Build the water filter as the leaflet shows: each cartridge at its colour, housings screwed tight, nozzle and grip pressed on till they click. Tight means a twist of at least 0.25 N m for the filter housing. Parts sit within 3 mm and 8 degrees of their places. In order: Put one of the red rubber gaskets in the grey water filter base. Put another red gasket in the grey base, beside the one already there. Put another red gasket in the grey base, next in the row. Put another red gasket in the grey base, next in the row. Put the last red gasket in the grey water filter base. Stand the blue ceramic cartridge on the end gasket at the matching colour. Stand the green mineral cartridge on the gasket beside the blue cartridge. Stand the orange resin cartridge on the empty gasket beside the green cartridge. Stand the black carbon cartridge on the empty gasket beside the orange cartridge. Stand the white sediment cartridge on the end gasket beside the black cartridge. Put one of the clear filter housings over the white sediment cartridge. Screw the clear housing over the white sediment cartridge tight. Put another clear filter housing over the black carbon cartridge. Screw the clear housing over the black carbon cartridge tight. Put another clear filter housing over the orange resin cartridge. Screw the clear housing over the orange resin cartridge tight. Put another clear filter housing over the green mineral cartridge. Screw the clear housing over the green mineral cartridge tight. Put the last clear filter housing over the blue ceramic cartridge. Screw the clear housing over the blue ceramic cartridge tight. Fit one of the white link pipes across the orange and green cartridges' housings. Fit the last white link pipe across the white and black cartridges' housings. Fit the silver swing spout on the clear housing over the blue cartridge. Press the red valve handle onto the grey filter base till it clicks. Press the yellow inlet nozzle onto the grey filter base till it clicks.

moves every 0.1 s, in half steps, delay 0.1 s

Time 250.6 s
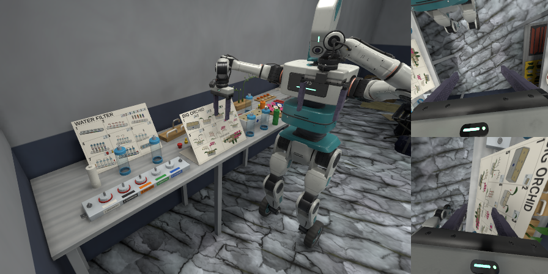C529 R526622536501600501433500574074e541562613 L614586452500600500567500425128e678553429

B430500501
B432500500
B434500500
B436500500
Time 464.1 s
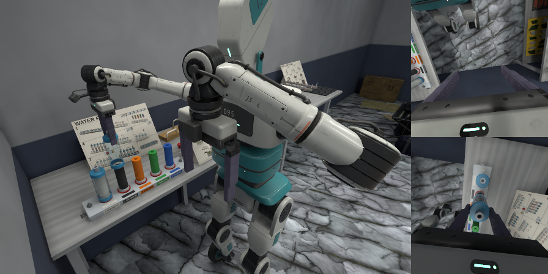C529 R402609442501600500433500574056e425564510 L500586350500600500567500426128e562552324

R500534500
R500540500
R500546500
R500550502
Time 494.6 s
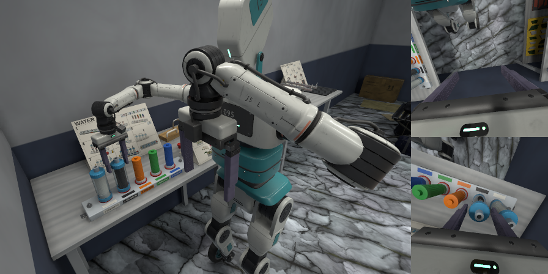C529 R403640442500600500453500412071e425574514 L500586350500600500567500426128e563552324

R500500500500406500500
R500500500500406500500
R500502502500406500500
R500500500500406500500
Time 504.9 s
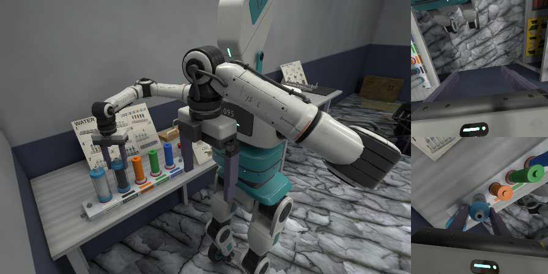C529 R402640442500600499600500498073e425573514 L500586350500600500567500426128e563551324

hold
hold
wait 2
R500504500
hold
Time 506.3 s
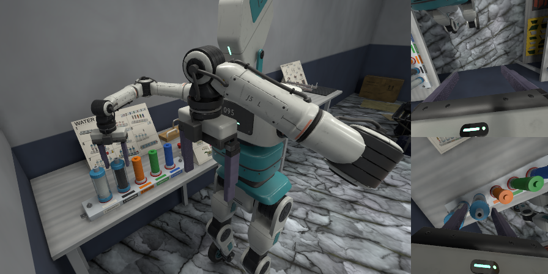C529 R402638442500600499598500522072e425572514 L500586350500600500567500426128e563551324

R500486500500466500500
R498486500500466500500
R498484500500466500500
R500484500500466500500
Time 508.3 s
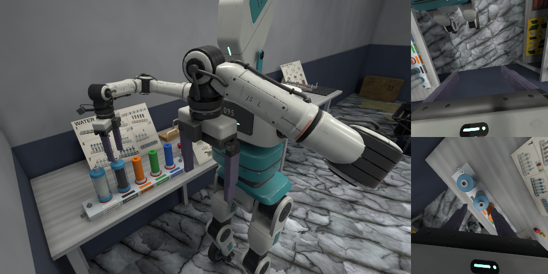C529 R404623441501600500500500600072e425569512 L500586350500600500567500426128e563551324

R513496492500464500500
R513496490500464500500
R513498492500466500500
R513498492500466500500
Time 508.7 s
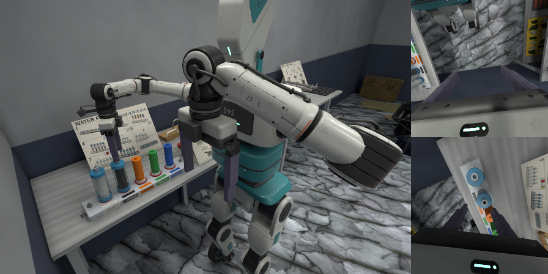C529 R407623439501600500473500596072e424569511 L500586350500600500567500426128e563551324

R515496492500466500500
R513496490500466500500
R511496491500468500500
R511496493500470500500e500492496
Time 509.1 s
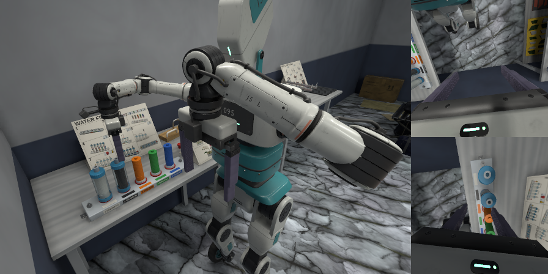C529 R410622437500600500448500586072e424569510 L500586350500600500567500426128e563551324

R511498495500474500500
R509498495500478500500
hold
hold
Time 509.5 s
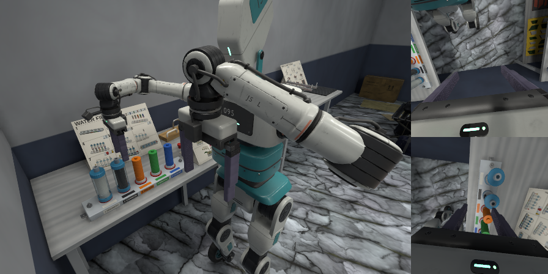C529 R412621435500600500433500574072e424568509 L500586350500600500567500426128e563551324

R500500500500500498500
hold
hold
B499500500
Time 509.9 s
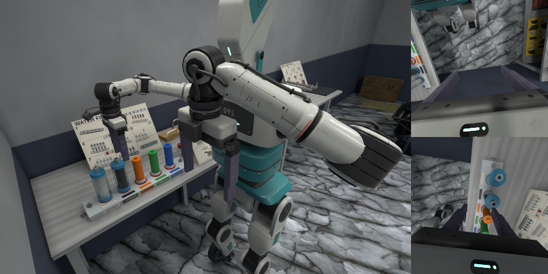C529 R412621435501600500433501574072e424568509 L500586350500600500567500426128e563551324

B497500500
B493500500
B487500500
B481500500
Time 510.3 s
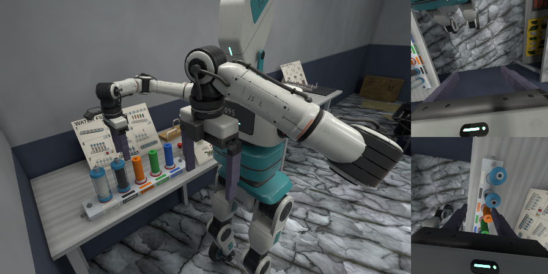C529 R414621437501600500433501574072e426568511 L502586352500600500567500426128e565551326

B476500500
B471500500
B467500500
B462500500
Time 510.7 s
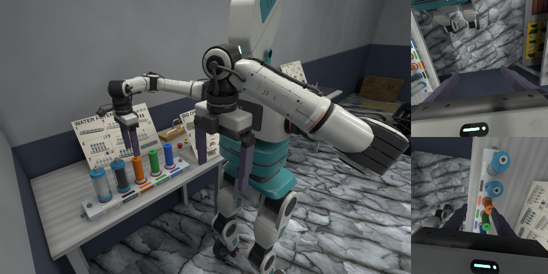C529 R424621446501600500433501574072e435568519 L512586360500600500567500426128e574551335

B458500500
B453500500
B449500500
B446500500
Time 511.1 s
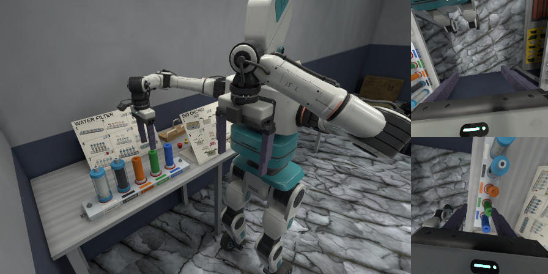C529 R439621460501600500433501574072e451568533 L527586374500600500567500426128e590551348

B443500500
B439500499
B436500499
B434500500
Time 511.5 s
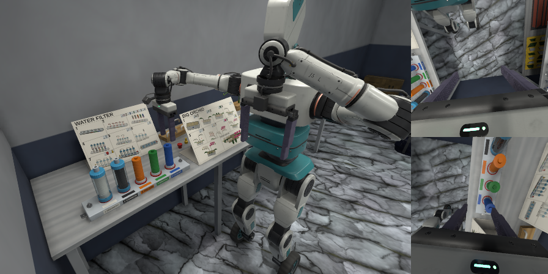C529 R459621478501600500433501575072e471568552 L547586392500600500567500425128e610551366

B432500500
B430500500
B429500500
B429500500
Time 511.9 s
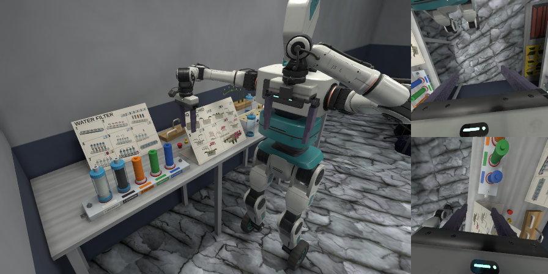C529 R482621499501600500433501575072e494568572 L570586413500600500567500425128e633551387

B428500500
B427500500
B428500500
B429500500
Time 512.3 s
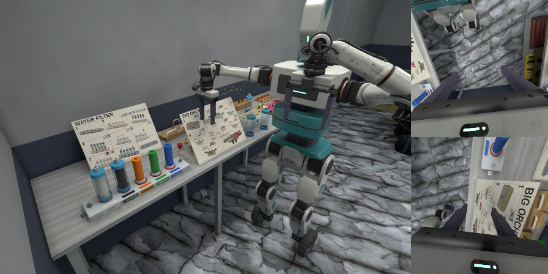C529 R507621521501600500433501575072e518568594 L594586435500600500567500425128e657551409

B430500500
B431500500
B433500500
B435500499
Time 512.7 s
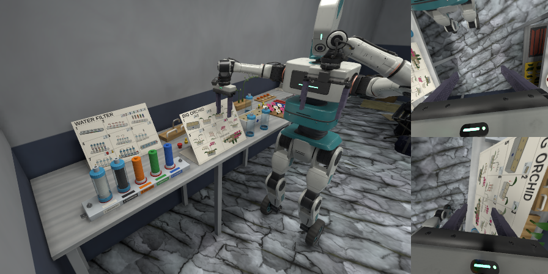C529 R530621541501600500433501575072e541568615 L617586456500600500567500425128e680551430

B438500499
B441500500
B444500500
B447500500
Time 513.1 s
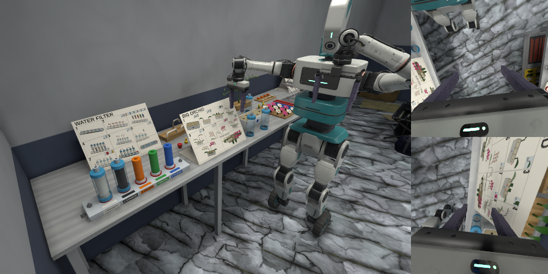C529 R549621559501600500433501575072e561568633 L637586474500600500567500425128e700551447

B451500500
B455500500
B460500500
B464500500
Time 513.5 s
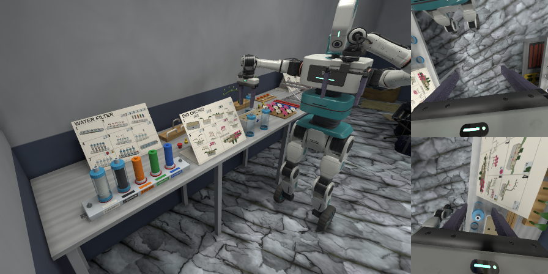C529 R565621573501600500433501575072e576568646 L652586487500600500567500425128e715551461

B469500500
B474500500
B479500500
B484500500
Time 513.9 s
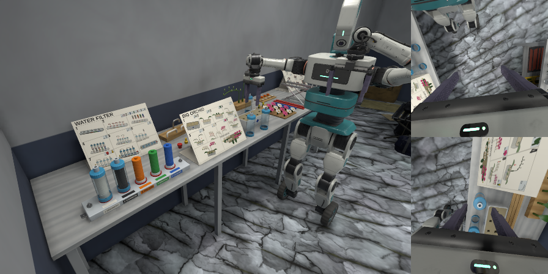C529 R574621581501600500433501575072e585568655 L661586495500600500567500425128e724551469

B490500500
B495500500
hold
hold
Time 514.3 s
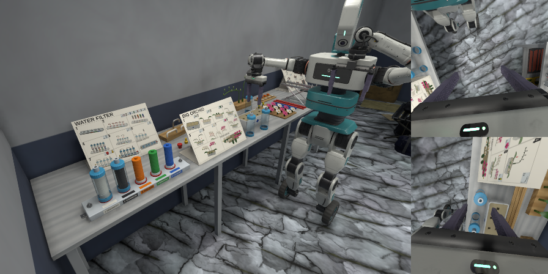C529 R576621583501600500433501575072e587568656 L663586497500600500567500425128e726551471

hold
hold
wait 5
R496518497500500500504
R491538495
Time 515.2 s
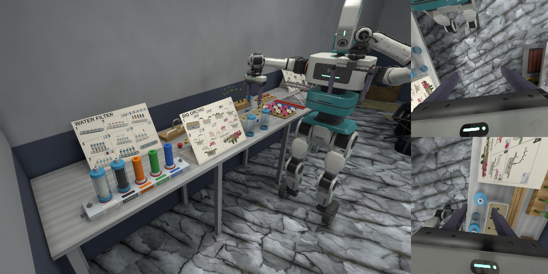C529 R576622583501600500433501575072e587568656 L663586497500600500567500425128e726551471

R489552495500498500500
R491558495
R496564499
R498566500
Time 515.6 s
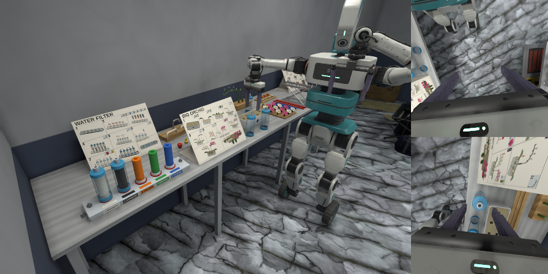C529 R574634582501600501433500574076e587572656 L663586497500600500567500425128e726551471

R500560500
R500550500
R500538500
R500528500
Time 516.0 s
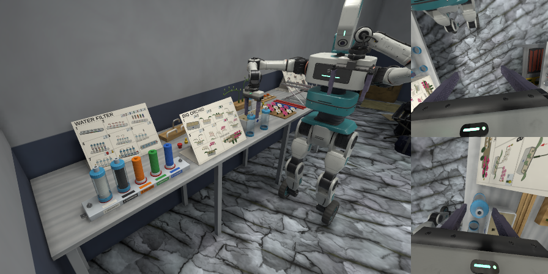C529 R574646582501600501433500574076e587576656 L663586497500600500567500425128e726551471

R500514500
hold
hold
R500500500
hold
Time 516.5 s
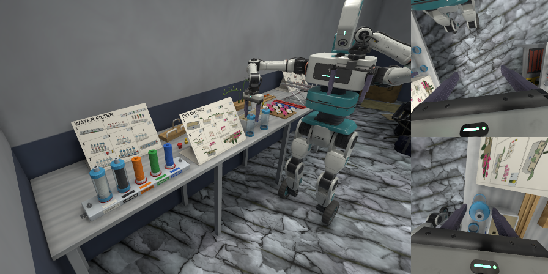C529 R573649582501600500433500574076e587577656 L663586497500600500567500425128e726551471

hold
R498500498
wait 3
R500500500500500500460
R500500500500500500460
R500500500500500500460
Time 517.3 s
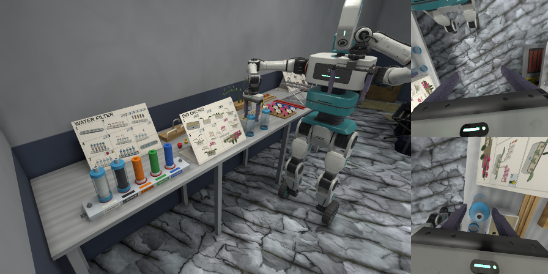C529 R573649581501600500433500574076e587577656 L663586497500600500567500425128e726551471

R500500500500500500460
R500500500500500500490
R500500500500500500490
R500500500500500500490
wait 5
R500482500
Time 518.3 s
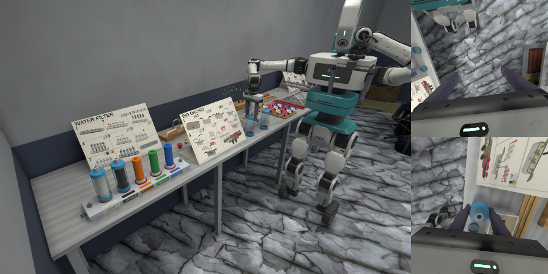C529 R573649581501600500433500574056e587577656 L663586497500600500567500425128e726551471

R500464500
R500450498
R502442500e500476498 Le500500500
R502432500
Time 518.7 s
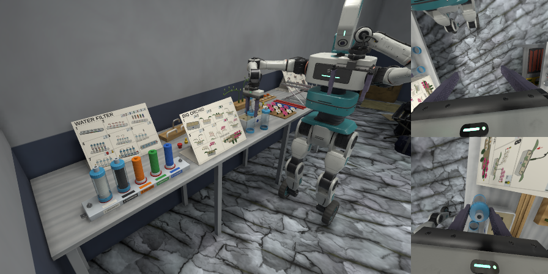C529 R573639581501600500433501574056e587573656 L663586497500600500567500425128e726551471

R500426500
R500422500
R502420500
R504420501
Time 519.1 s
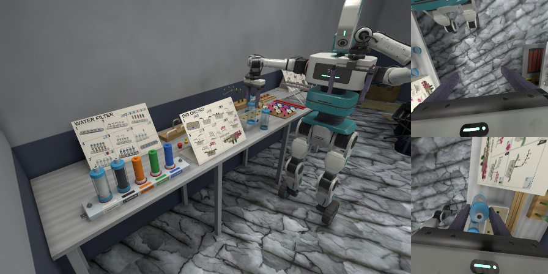C529 R574622581501600500433501574056e587568655 L663586497500600500567500425128e726551471

R506422501
R504430500
R504440500
R504450500e501474490
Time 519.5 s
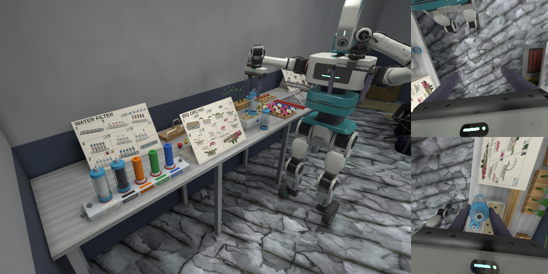C529 R575606582501600500433501574056e587563652 L663586497500600500567500425128e726551471

R504460500e503472494
R502478500e504482498
R500494500
hold
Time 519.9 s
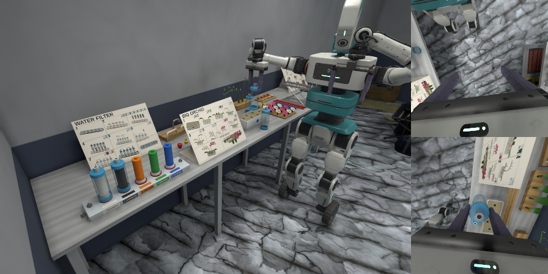C529 R575600582501600500433500574056e587559651 L663586497500600500567500425128e726551471

hold
hold
B503500500
B508500500
B514500500
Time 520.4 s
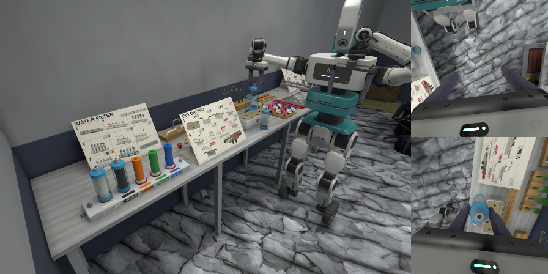C529 R574600581501600500433500574056e586559651 L662586496500600500567500425128e725551470

R498500498 B520500500
B526500500
B531500500
B535500500
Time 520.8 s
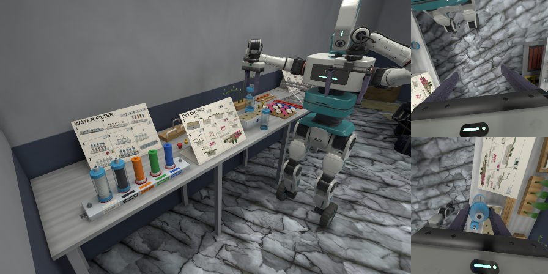C529 R566600573501600500433500574056e578559643 L654586489500600500567500425128e716551463

B540500500
B545500500
B550500500
B553500500
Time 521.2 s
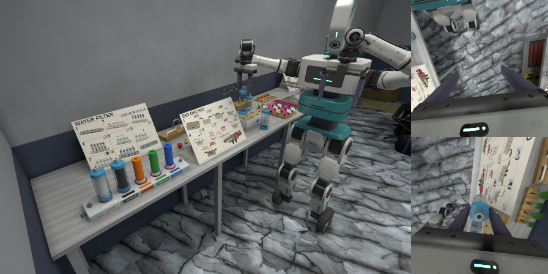C529 R551600560501600500433500574056e563559630 L639586476500600500567500425128e702551450

B557500500
B560500500
B563500500
B566500500
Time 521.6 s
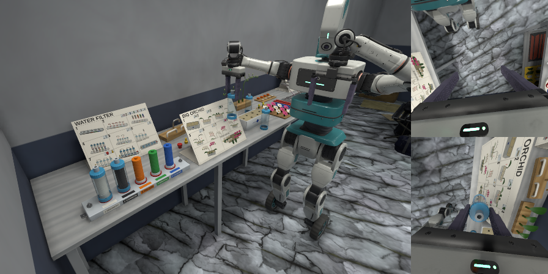C529 R531600542501600500433500574056e543559612 L619586458500600500567500425128e682551432

B568500500
B570500499
B571500499
B572500500
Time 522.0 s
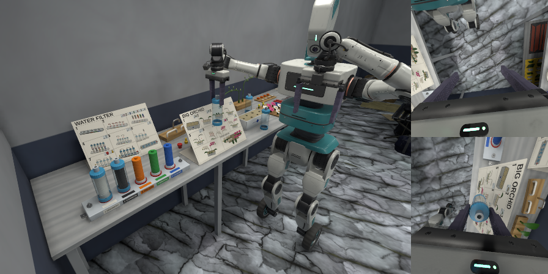C529 R508600522501600500433500574056e520559591 L596586437500600500566500425128e658551411

B572500500
B571500500
B571500500
B570500500
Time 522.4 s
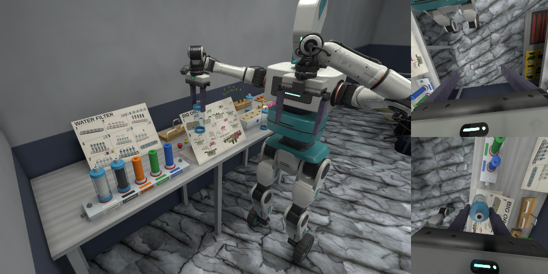C529 R484600500501600500433500574056e496559570 L572586416500600500566500425128e635551389

B569500500
B567500500
B564500500
B561500500
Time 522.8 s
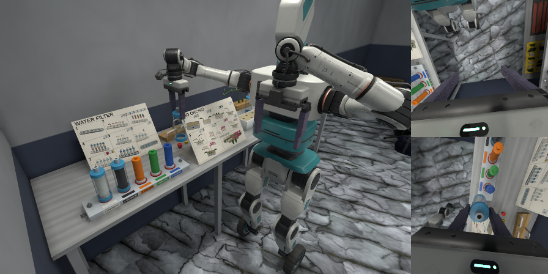C529 R461600480501600500433500574056e474559550 L549586395500600500566500425128e612551369

B559500500
B555500500
B551500500
B547500500
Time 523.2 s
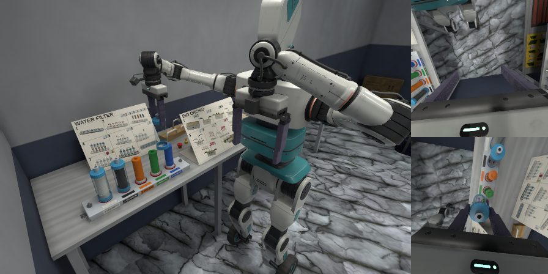C529 R443601463501600500433500574056e455559533 L531586379500600500566500425128e594551353

B542500500
B537500500
B533500500
B528500500
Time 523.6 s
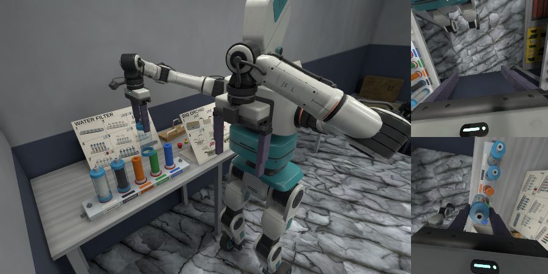C529 R430600452501600500433500574056e442559522 L518586367500600500566500425128e581551341

B522500500
B516500500
B510500500
B505500500
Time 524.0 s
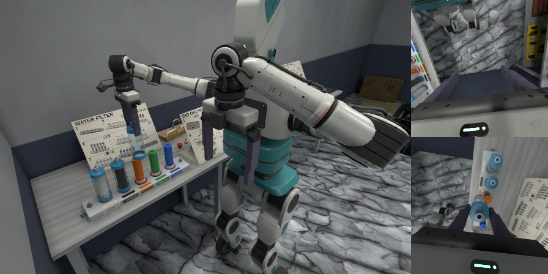C529 R424601447501600500433500574056e437559517 L512586362500600500566500425128e575551336

hold
hold
hold
hold
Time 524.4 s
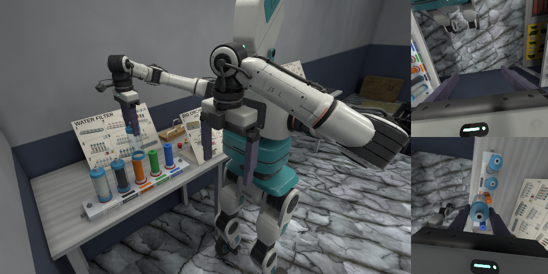C529 R424600447501600500433500574056e436559517 L512586362500600500566500425128e575551336

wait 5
R498500502
R490500515e504496514
R478500531e509494527
R473502540e510500531
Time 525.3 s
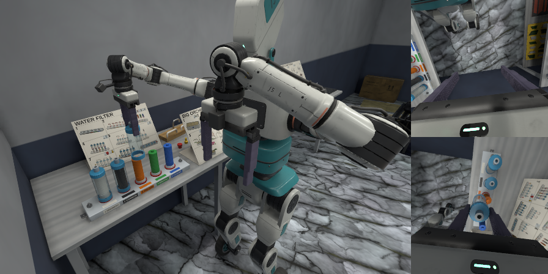C529 R422600449501600500433500574056e437558520 L512586362500600500566500425128e575551336

R472506538e507506527
R481514525
R491520511
R496514502502500502500
